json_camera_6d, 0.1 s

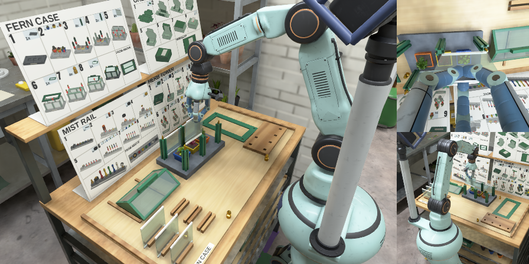R -7 -51 1070, -8 86 50, -93 12 -35, 1, tips 0 -6 147, 6 3 146, -10 6 147. Base. Camera 810, 0 -82 -57
{"arm": {"position": [-0.007, -0.051, 1.070], "rotation": [0.366, 0.489, -0.792, -0.928, 0.121, -0.353], "gripper": 0.001, "thumb": [0.000, -0.006, 0.147], "index": [0.006, 0.003, 0.146], "middle": [-0.010, 0.006, 0.147]}, "base": [0.000, 0.000, 0.000]}

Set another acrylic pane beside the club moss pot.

{"arm": {"position": [-0.005, -0.044, 1.074], "rotation": [0.347, 0.496, -0.796, -0.934, 0.100, -0.344], "gripper": 0.000, "thumb": [0.000, 0.004, 0.141], "index": [-0.005, -0.003, 0.139], "middle": [0.005, -0.003, 0.138]}, "base": [0.000, 0.000, 0.000]}
